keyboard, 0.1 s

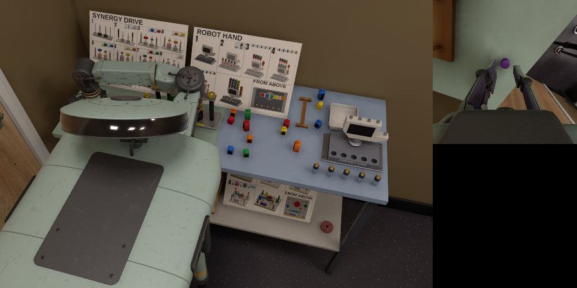R -445 1120 991, 0 100 0, 28 0 -96, 34. Base. Camera 1175, 0 79 61, 100 0 0

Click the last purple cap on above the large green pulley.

> f8
